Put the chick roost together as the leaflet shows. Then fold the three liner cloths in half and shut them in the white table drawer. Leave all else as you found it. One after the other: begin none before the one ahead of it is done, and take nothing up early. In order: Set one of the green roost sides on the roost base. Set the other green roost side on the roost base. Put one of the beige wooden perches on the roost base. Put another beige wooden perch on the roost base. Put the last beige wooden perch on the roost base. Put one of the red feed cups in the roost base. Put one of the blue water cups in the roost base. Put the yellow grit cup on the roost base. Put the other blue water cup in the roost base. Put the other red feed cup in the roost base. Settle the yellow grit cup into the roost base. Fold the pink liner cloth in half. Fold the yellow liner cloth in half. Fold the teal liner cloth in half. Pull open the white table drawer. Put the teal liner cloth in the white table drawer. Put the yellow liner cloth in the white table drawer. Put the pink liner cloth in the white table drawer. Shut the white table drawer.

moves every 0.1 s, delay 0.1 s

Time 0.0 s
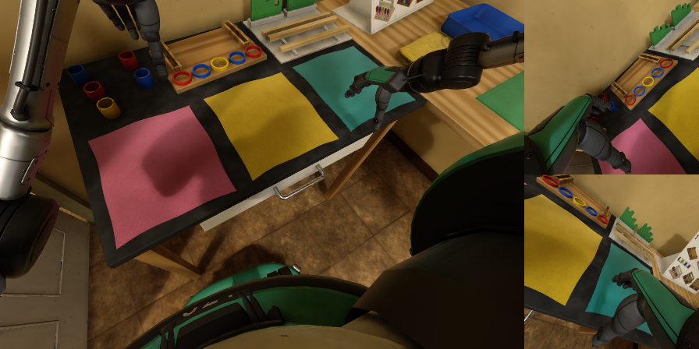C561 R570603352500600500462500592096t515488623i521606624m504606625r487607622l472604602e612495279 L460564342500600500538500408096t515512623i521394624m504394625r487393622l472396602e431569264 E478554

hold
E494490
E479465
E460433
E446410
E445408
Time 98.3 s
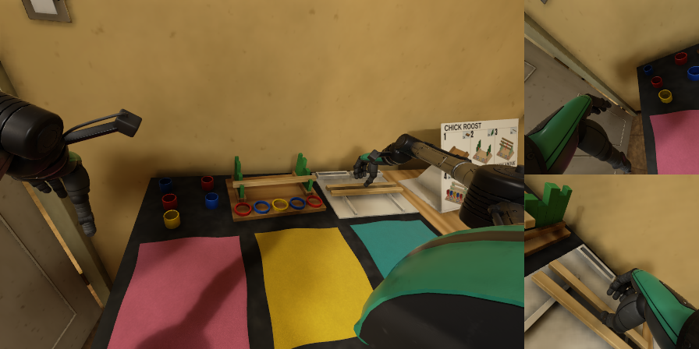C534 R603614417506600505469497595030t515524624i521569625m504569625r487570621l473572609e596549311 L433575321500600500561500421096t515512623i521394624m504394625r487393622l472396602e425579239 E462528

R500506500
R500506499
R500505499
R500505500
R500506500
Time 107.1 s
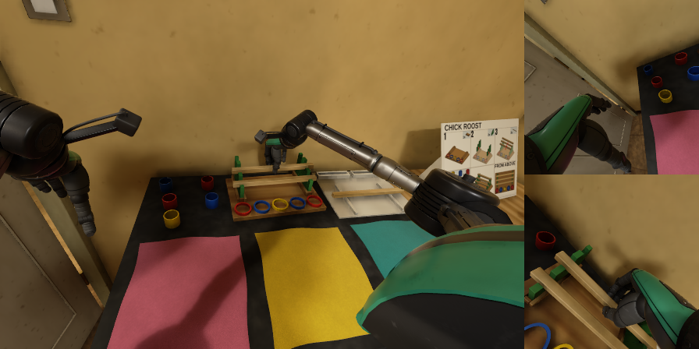C534 R520602407505600505460498592011t515533625i521560625m504558625r488556622l472556609e584558319 L433575321500600500561500421096t515512623i521394624m504394625r487393622l472396602e425579239 E462528

R500502499t500518494i500493498m500496498r500498499
R500503500
R500503500
R500504499
R500505500
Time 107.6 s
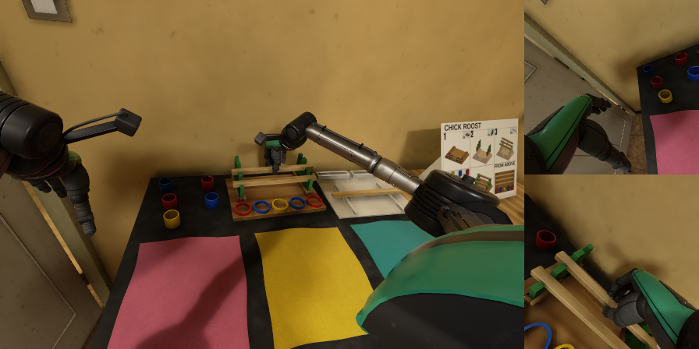C534 R520603407505600505460497592011t515533625i521561625m504558625r488556622l472556609e583558319 L433575321500600500561500421096t515512623i521394624m504394625r487393622l472396602e425579239 E462528

R500500501500500500500
R500500500
hold
hold
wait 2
Rt500516494
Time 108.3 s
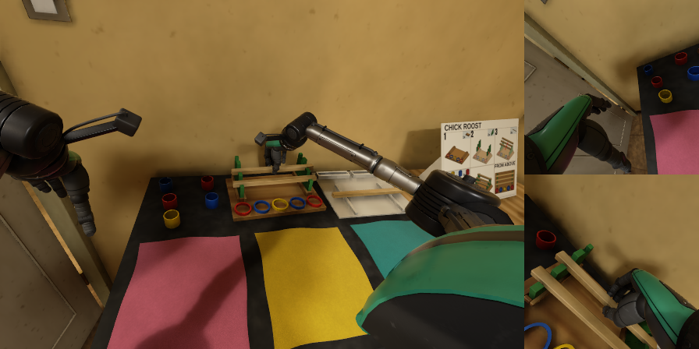C534 R520603407505600505460497592013t515533625i521562626m503559625r487557622l472556609e584558318 L433575321500600500561500421096t515512623i521394624m504394625r487393622l472396602e425579239 E462528

Rt500508498i500496499m500498499r500499500
R500499500t500499500i500501500m500501500r500501500
Rl500501500
Rt500499500i500502500m500502500r500502500l500502500
Rt500498500i500502500m500502500r500502500l500503500
Rt500497500i500503500m500503500r500504500l500504500
Rt500491500i500508500m500509500r500511500l499512500
Rt500493500i500506500r500511500l498513501
Rl500510500
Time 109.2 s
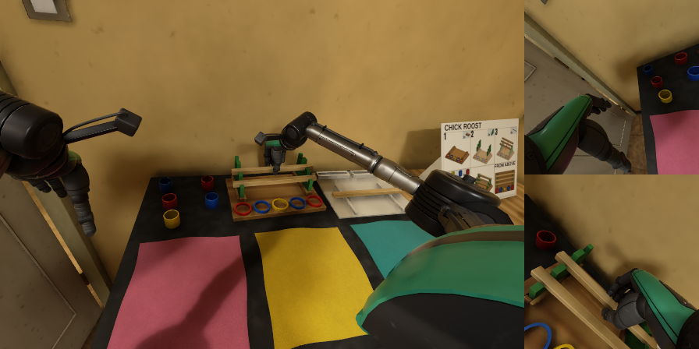C534 R520603407505600505460497592022t515528625i521566626m503564625r487563622l472562609e584558318 L433575321500600500561500421096t515512623i521394624m504394625r487393622l472396602e425579239 E462528

hold
R500499499
R500495499t500498500i500502500m501502500r500502500l501503500
R500490499
R500483500
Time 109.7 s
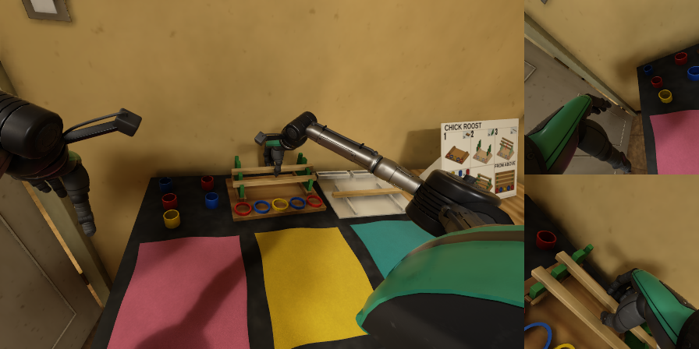C534 R520603407505600505460497592032t515523625i521571626m504570625r487571622l472573609e584558318 L433575321500600500561500421096t515512623i521394624m504394625r487393622l472396602e425579239 E462528

R503479499m500501500
R518477494
R535479489500501500500
R548484489500502500500
R552489492500502500500
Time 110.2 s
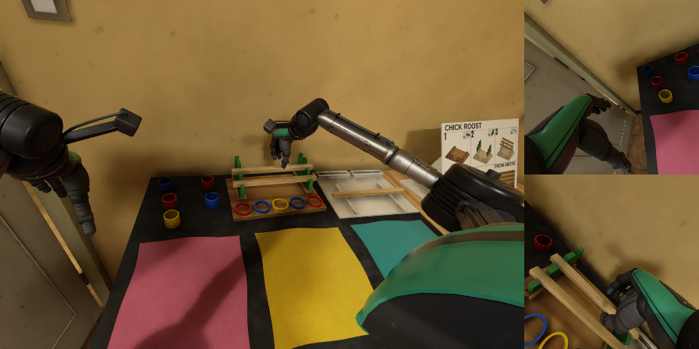C534 R527593405505600505461497592035t515522625i521572626m504572626r487572622l473575609e590552316 L433575321500600500561500421096t515512623i521394624m504394625r487393622l472396602e425579239 E462528

R553495496
R552500498
R553502500
R554502500
R554503500
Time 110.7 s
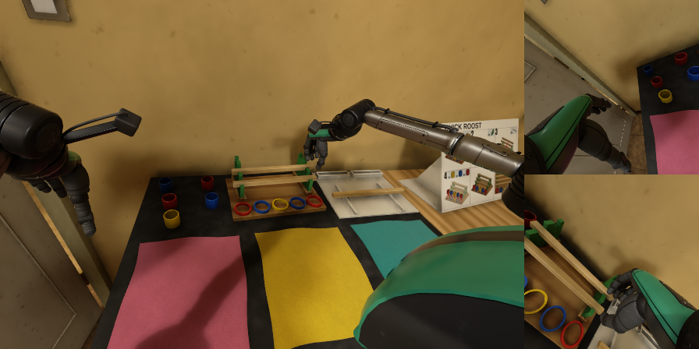C534 R554591403505600506462497593035t515522625i521572626m504572626r487572622l473575609e604536305 L433575321500600500561500421096t515512623i521394624m504394625r487393622l472396602e425579239 E462528

R553503501
R551506501
R550511502
R548520503
R545527504
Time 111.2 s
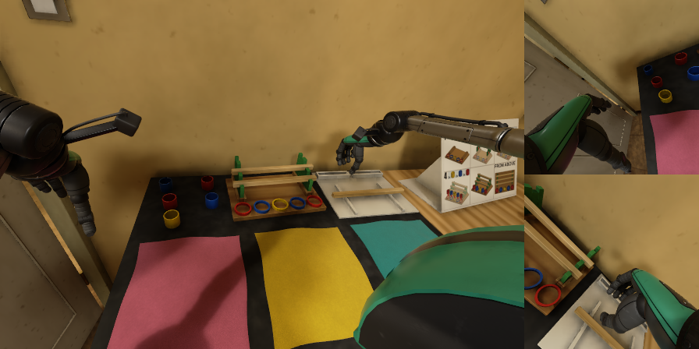C534 R581594403505600505462497593035t515522625i521572626m504572626r487572622l473575609e607528299 L433575321500600500561500421096t515512623i521394624m504394625r487393622l472396602e425579239 E462528

R543532504
R542531503
R535525503
R525517502
R513509501
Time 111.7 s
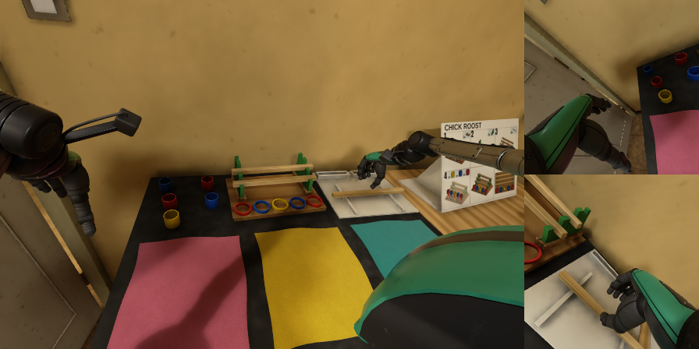C534 R602608405505600505462497593035t515522625i521572626m504572626r487572622l473575609e606535302 L433575321500600500561500421096t515512623i521394624m504394625r487393622l472396602e425579239 E462528

hold
hold
hold
R500502500
R500506500
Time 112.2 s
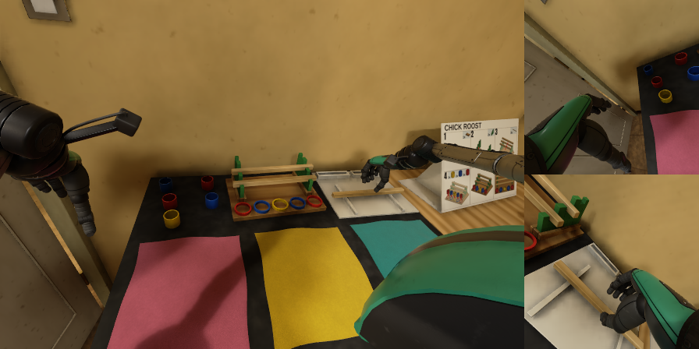C534 R606611406505600505462497593035t515522625i521572626m504572626r487572622l473575609e606537303 L433575321500600500561500421096t515512623i521394624m504394625r487393622l472396602e425579239 E462528

R500510499
R501513499
R501514500
R501513500
R500510500
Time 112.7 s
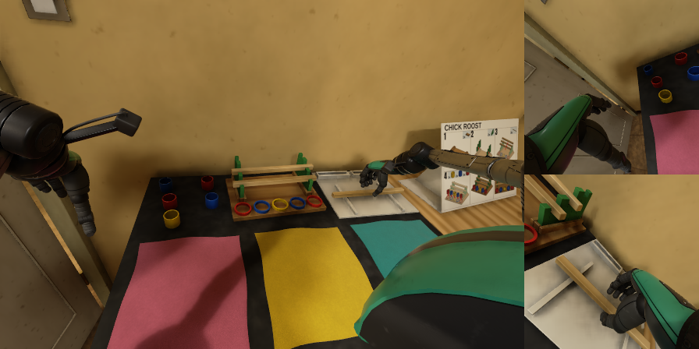C534 R606616406505600505462497593035t515522625i521572626m504572626r487572622l473575609e605539304 L433575321500600500561500421096t515512623i521394624m504394625r487393622l472396602e425579239 E462528

R500508500
hold
R500501500
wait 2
Rt500506500i500494500m500495500r500494500l500495500
hold
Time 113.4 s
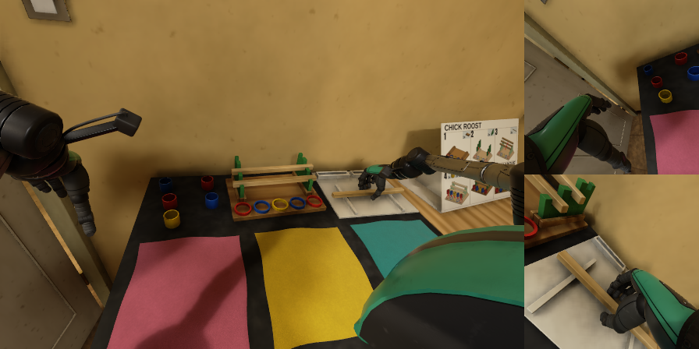C534 R606619406505600505462497593035t515522625i521572626m504572626r487572622l473575609e604541305 L433575321500600500561500421096t515512623i521394624m504394625r487393622l472396602e425579239 E462528

Rt500506500i500494500m500494500r500494500l500495500
Rt500505500i500494500m500494500r500494500l500495500
Rt500505500i500494500m500494500r500494500l500495500
Rt500505500i500493500m500494500r500494500l500495500
Rt500505500i500493500m500494500r500494500l500495500
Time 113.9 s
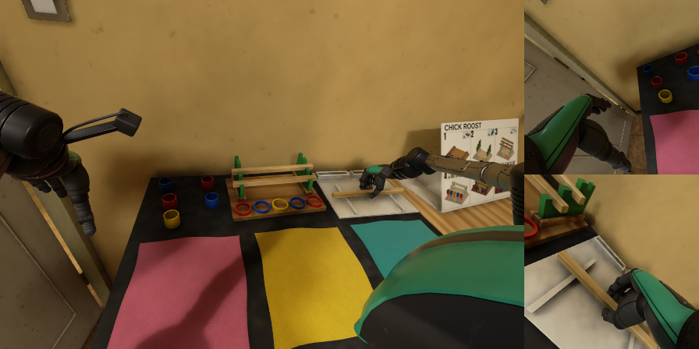C534 R606619406505600505462497593018t515530625i521563626m504563626r487562622l473567609e604541305 L433575321500600500561500421096t515512623i521394624m504394625r487393622l472396602e425579239 E462528

Rt500501499i499498499m500494499r500494500l500495500
Rm500494500r500494500l500495500
Rt500506498i499494498m500499499r500494500l500494500
Rt501514497i500491498m500499499l500493500
Rt501521494i500489497m500498498r501497499
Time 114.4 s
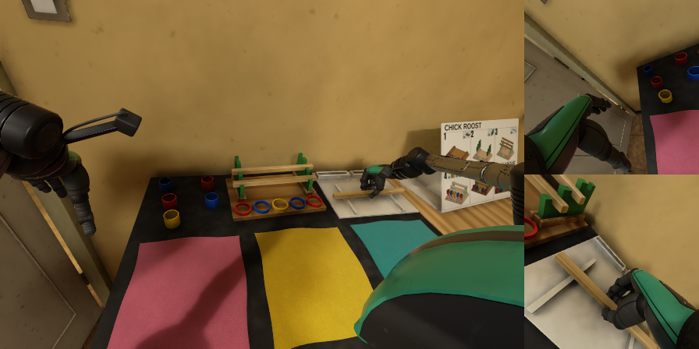C534 R606619406505600505462497593013t515530625i521559625m504557626r487554622l473559609e604541305 L433575321500600500561500421096t515512623i521394624m504394625r487393622l472396602e425579239 E462528

Rt502522493i500489497m500497498r501497498
Rt501521493m500496498r501496498
Ri499488496
hold
Rm500497499
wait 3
R500498500
R500494500
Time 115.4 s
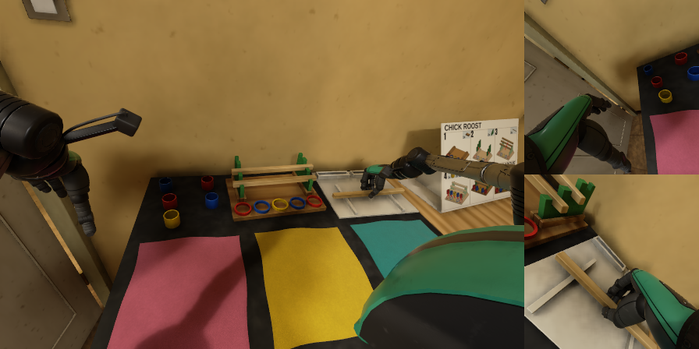C534 R606619406505600505462497593011t516532625i521559626m504557625r487554623l473553609e604541305 L433575321500600500561500421096t515512623i521394624m504394625r487393622l472396602e425579239 E462528

R500489500
R499483501
R495476502
R491470504500499500500
R489468505
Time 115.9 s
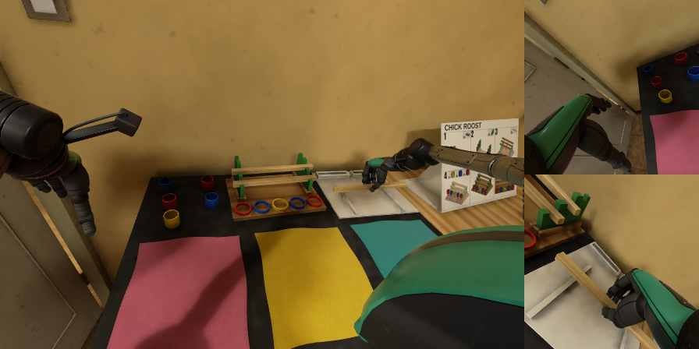C534 R605611406505600505462497593011t516532625i521559626m504557625r487554622l473553609e605538304 L433575321500600500561500421096t515512623i521394624m504394625r487393622l472396602e425579239 E462528

R488468505500499500500
R489468504500499500500
R488468504500498500500
R480474505501499501500t500520494r500495497
R471482504503499501500
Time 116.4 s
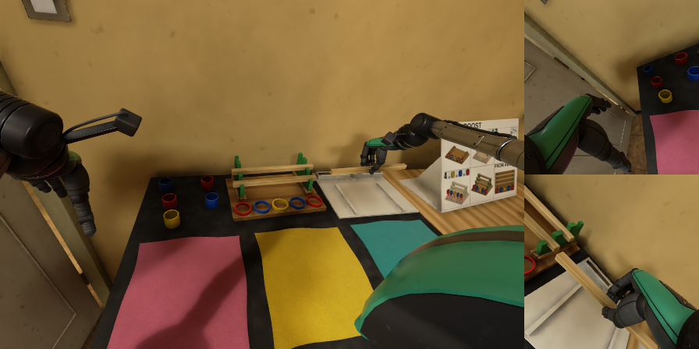C534 R599595409505600506460497592011t516532625i521559626m504557625r487554622l473553609e606535302 L433575321500600500561500421096t515512623i521394624m504394625r487393622l472396602e425579239 E462528

R463491503505500501500
R458495502506500501500
R455497501506500502500r501497499
R455498501507500502500
R455499501507500502500
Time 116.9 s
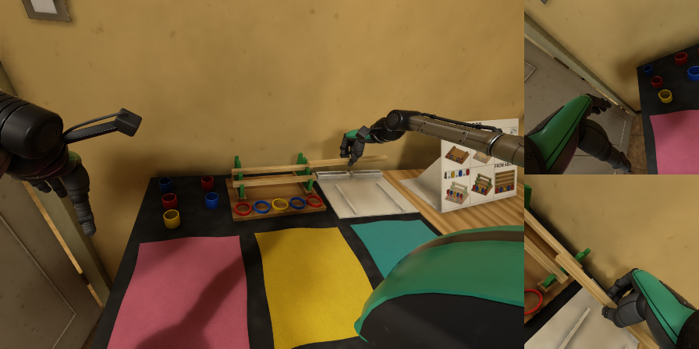C534 R578591411503599515460488591011t516532625i521559626m504557625r487553622l473553609e606532301 L433575321500600500561500421096t515512623i521394624m504394625r487393622l472396602e425579239 E462528

R455498501507500502500
R454498502506499502500
R454498502507500502500
R454499503507500502500
R455499502507500502500t499520493r501496498
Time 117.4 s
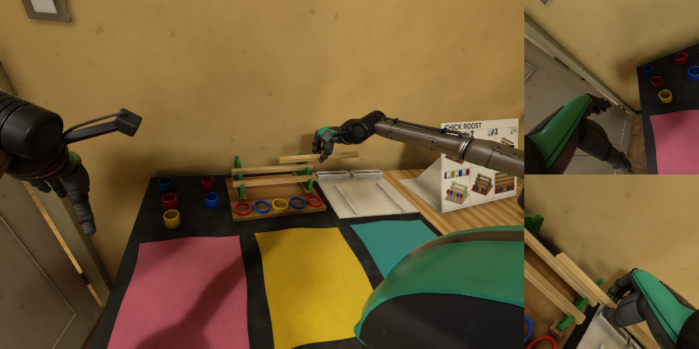C534 R555591412500596527461476589011t516532625i521559626m504557625r487553622l473553609e604535304 L433575321500600500561500421096t515512623i521394624m504394625r487393622l472396602e425579239 E462528

R455498502507500502500
R456498502507500502500
R459499503506500502500
R464501503504500501500
R470502502e485513512
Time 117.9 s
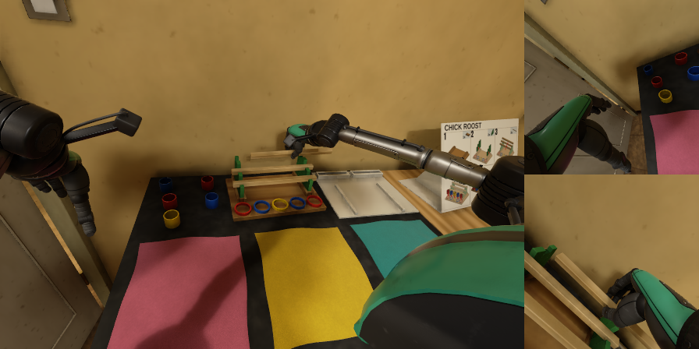C534 R532590414497593537462465585011t515532625i521559626m504557625r487553622l473553609e599545310 L433575321500600500561500421096t515512623i521394624m504394625r487393622l472396602e425579239 E462528

R476503502e486511510
R478503503
R479506502
R482503502
R488502502
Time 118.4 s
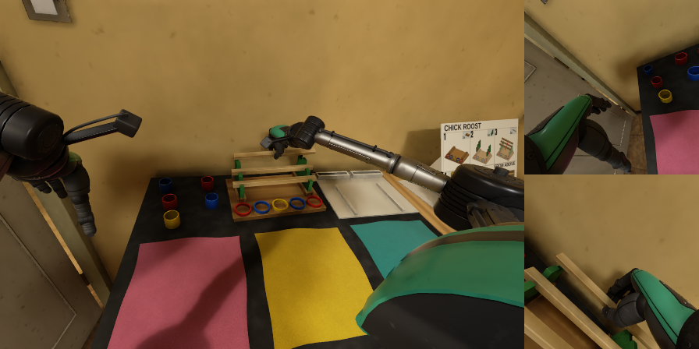C534 R520593415497593537462464585011t515532625i521559626m504557625r487553622l473553609e591552315 L433575321500600500561500421096t515512623i521394624m504394625r487393622l472396602e425579239 E462528

R494500501
R498500500
hold
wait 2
R501500500500499501500
R501500501499498502500
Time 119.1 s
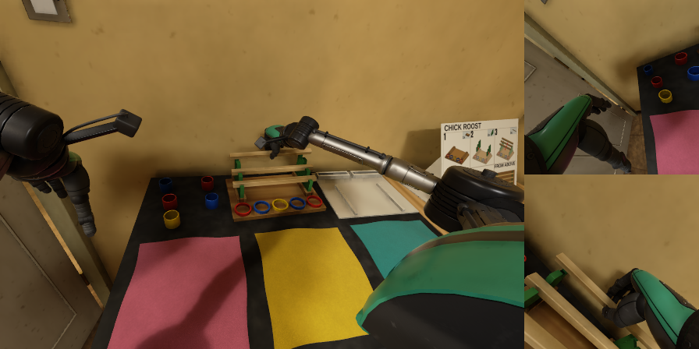C534 R518593416497593538462464585011t515532625i521559626m504557625r487553622l473553609e589554316 L433575321500600500561500421096t515512623i521394624m504394625r487393622l472396602e425579239 E462528

R501501501499498503500
R500501501499498502500
R500502500
R500502499
R500503499
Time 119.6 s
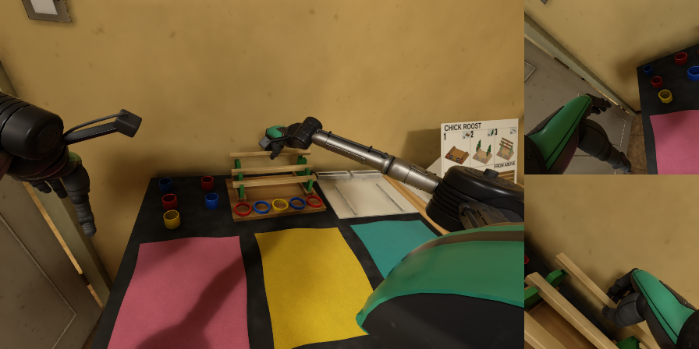C534 R518594416493593536460464584011t515532625i521559626m504557625r487553622l473553609e589554316 L433575321500600500561500421096t515512623i521394624m504394625r487393622l472396602e425579239 E462528

R500502500
R500502500
R500502500
hold
Rt498520493m501498499
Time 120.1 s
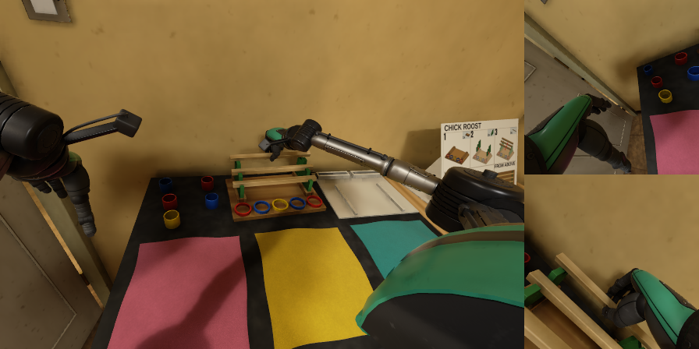C534 R518595416493593536460464584011t515532625i521559626m504557625r487553622l473553609e589554316 L433575321500600500561500421096t515512623i521394624m504394625r487393622l472396602e425579239 E462528

hold
hold
R500499499
R500499498500500501500
R500499498499500501500
